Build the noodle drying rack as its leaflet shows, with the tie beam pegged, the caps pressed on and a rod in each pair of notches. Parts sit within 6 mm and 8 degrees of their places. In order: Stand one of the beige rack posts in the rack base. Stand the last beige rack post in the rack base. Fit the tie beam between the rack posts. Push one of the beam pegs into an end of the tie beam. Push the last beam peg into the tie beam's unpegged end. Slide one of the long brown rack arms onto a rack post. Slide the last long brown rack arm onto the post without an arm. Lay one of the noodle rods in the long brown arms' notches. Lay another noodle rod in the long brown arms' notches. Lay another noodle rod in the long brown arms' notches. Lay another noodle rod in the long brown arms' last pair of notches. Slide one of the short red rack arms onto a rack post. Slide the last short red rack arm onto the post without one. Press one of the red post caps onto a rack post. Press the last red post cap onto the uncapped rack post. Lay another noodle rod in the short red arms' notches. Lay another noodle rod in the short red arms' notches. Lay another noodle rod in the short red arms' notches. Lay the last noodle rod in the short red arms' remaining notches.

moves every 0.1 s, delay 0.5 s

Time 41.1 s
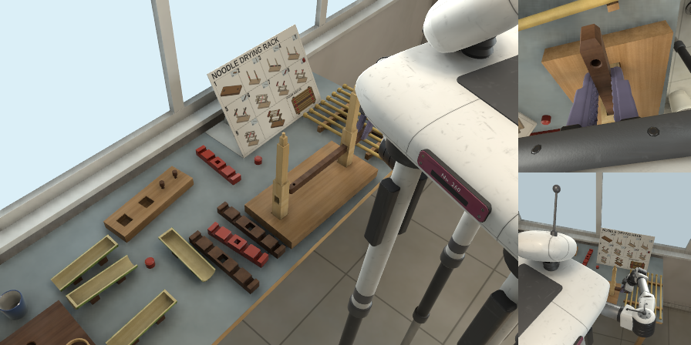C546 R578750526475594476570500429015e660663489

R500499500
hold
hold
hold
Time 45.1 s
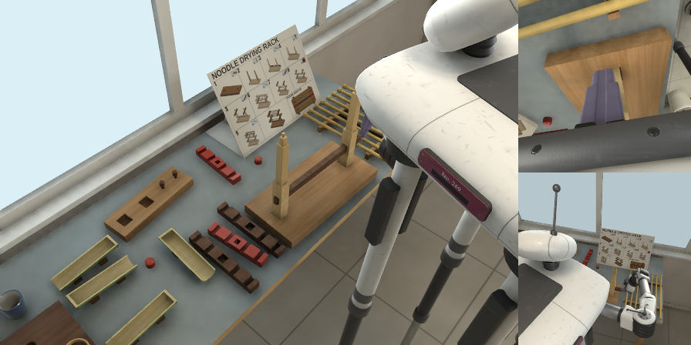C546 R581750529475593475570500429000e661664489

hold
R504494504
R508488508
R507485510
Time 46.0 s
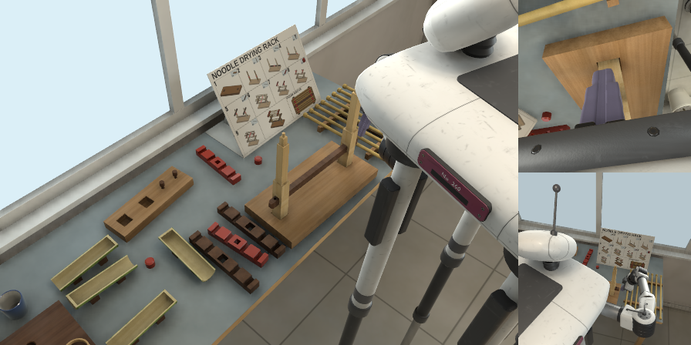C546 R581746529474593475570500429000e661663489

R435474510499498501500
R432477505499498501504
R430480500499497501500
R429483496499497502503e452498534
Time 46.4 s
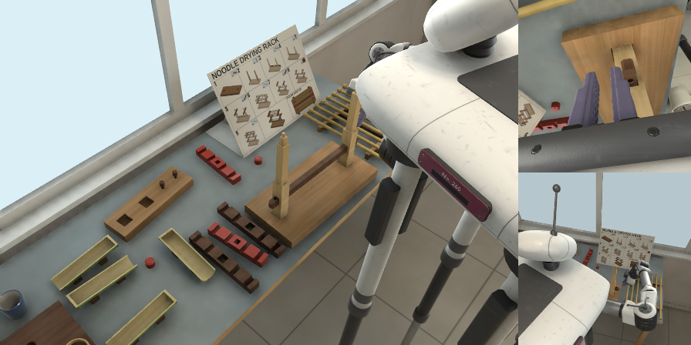C546 R571739535475593474572500430014e654660497

R429484492499497502500e450500531
R430486489499497502503
R430489486499497501500
R430492484499497501503
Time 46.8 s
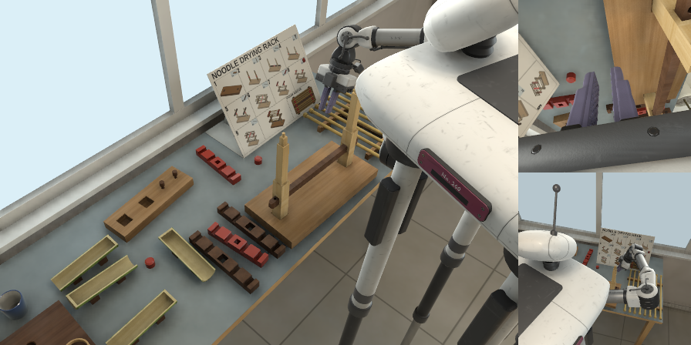C546 R544729537475592471574499433015e637657512

R432495482499497502500
R434497481499497502503
R434501479499497502500
R432505478499497501504
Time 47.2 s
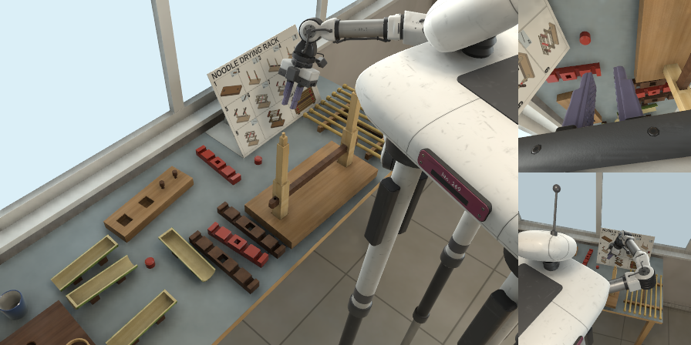C546 R516723533474591469577499436021e616656524

R432511477499497501500
R434516477499497501503
R437522478499497502500
R441527480499497502500
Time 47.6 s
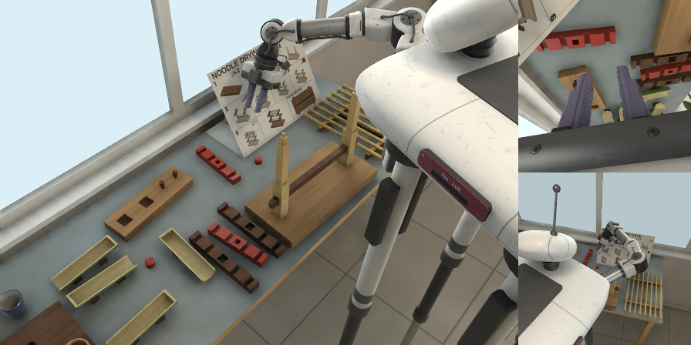C546 R489722525475590466580500440027e592658529

R445534481
R451540482500498501500
R461545484500498501500
R472546486500498501500
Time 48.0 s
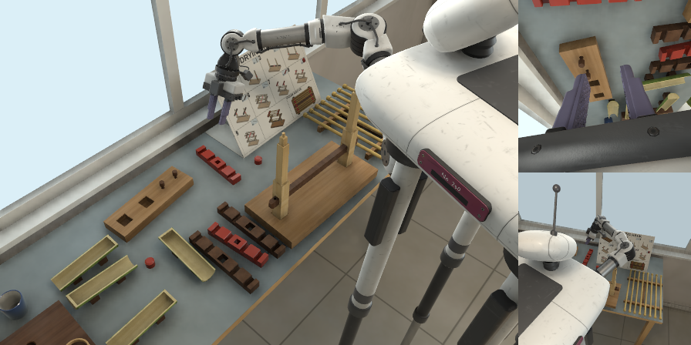C546 R462728516475589463582499443034e566664529

R483538490
R491526493500500501500
R497513497
hold
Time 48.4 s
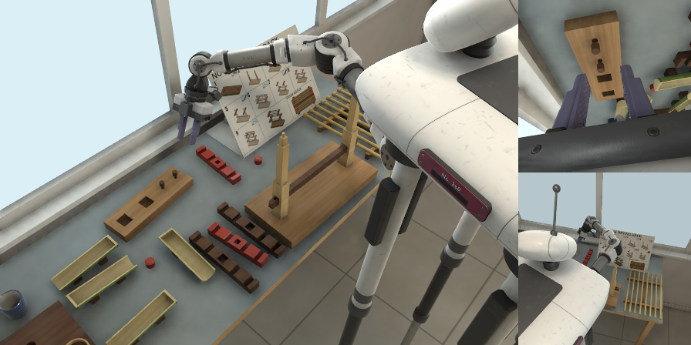C546 R442743508476589461584499446034e545675524

hold
hold
R500506498500500500503
R500513496500499500495
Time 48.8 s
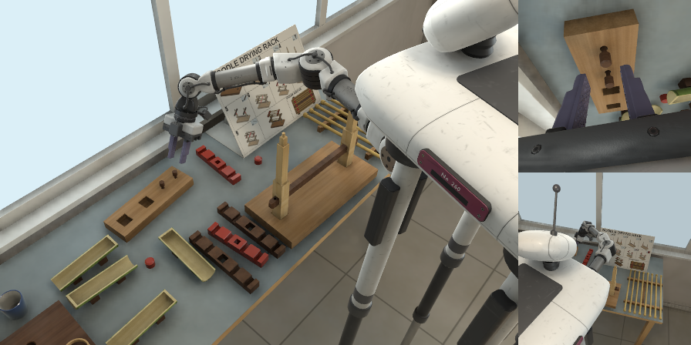C546 R437754505475588460585500447034e540682521

R499518494
R497517494
R497514494500500501505
R498511495500500500490
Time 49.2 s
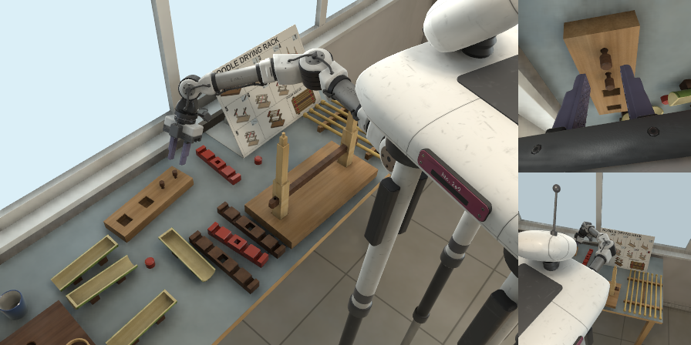C546 R437755505475588460585500447034e540683521

R499506498
hold
hold
R500500500500500501473
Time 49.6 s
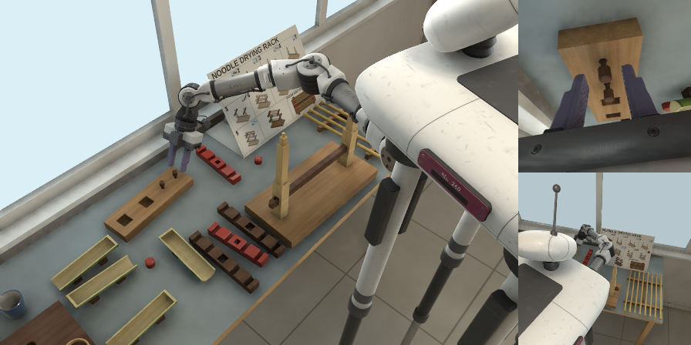C546 R437762502475588460585500448029e538686520

hold
hold
hold
hold
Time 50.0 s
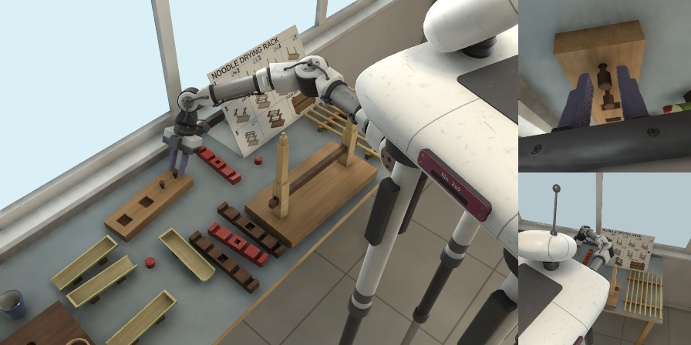C546 R436763502476588460585500448027e538687520

hold
R500490500
R501480500
R503469500500501500500
R508466500
R521463502500501499500
R536463506500501499500e540476517
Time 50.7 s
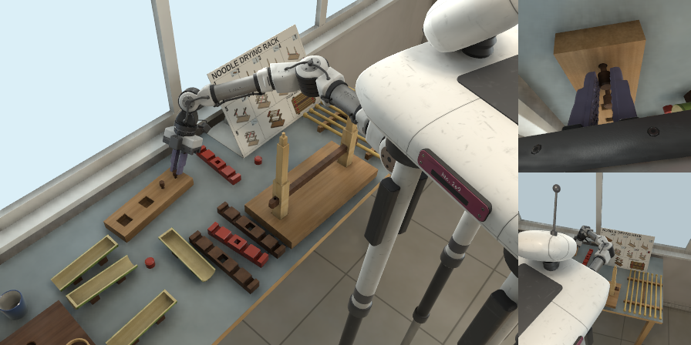C546 R436763502475588460585501448014e538687520

R549463511499502500500e552473519
R557465516499503500500e560472517
R562471519499503499500e566477514
R565477521499503499500e566482510
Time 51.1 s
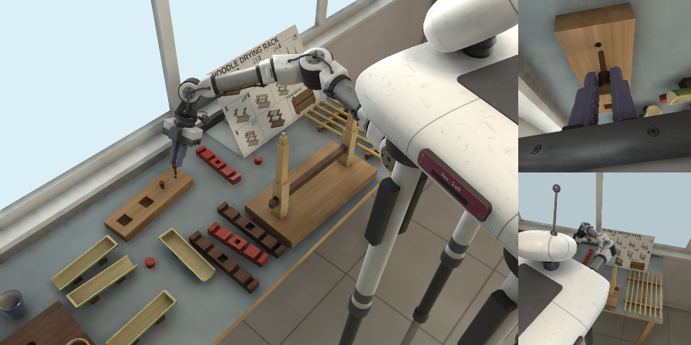C546 R438751502474588461585501447014e543678523

R566483523499502500500
R565485525500503500500
R565488525500503499500
R567491526499503499500
